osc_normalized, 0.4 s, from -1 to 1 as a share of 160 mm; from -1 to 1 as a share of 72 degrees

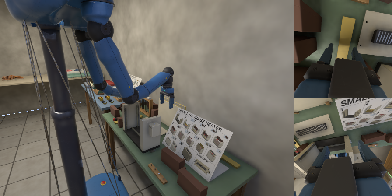R 522 -144 313, 0 0 -100, 0 -100 0, 94. L 486 338 47, 26 0 -97, 1 -100 0, 61. Base. Camera -115 -960 708, 48 82 -32, 86 -50 0

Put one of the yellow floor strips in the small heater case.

[0.000, 0.000, 0.000, 0.000, 0.000, 0.000, -1.00, 0.001, 0.001, 0.000, 0.000, 0.000, 0.000, -0.19, 0.000, 0.000, 0.000]
